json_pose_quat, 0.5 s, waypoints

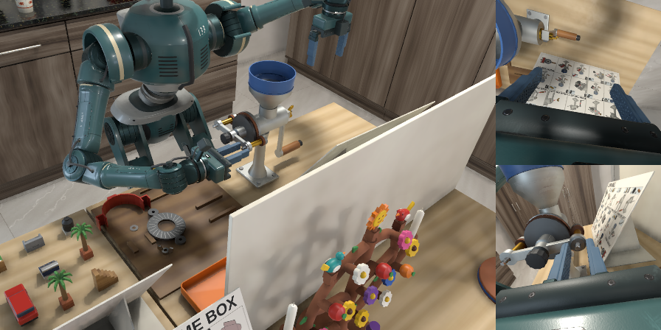R 474 -60 974, 1 100 -1, 100 -1 -1, 26. L 440 264 1150, 0 0 -100, 0 100 0, 110. Base. Camera 1192 -697 1682, -58 54 -62, 64 77 7
{"right": {"position": [0.474, -0.060, 0.974], "rotation": [0.498, -0.505, -0.500, -0.497], "gripper": 0.026}, "left": {"position": [0.440, 0.264, 1.150], "rotation": [0.000, -0.001, 1.000, 0.000], "gripper": 0.110}, "base": [0.000, 0.000, 0.000]}

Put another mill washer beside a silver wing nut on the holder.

{"right": {"position": [0.473, -0.051, 0.974]}, "left": {"position": [0.440, 0.265, 1.150]}}
